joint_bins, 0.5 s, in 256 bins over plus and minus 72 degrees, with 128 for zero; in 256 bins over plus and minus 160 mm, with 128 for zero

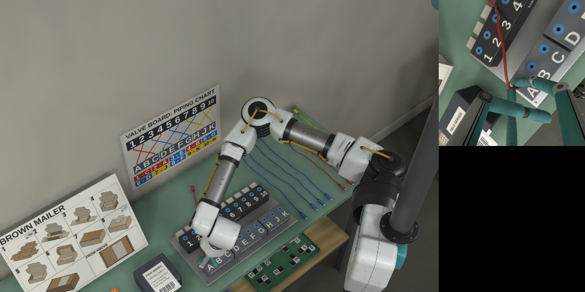R joints 96 17 -113 103 -111 79 121, 503 -28 91, 33 -20 -92, -79 47 -39, 36, tips 0 53 154, 8 4 200, -9 5 200. Torso joints 404. Base. Camera 153 752 1565, 23 -63 -74, -95 -32 -2

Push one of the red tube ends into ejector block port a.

127 128 127 128 127 128 128 29 128 128 128 128 128 128 128 128 128 128 128 128 128
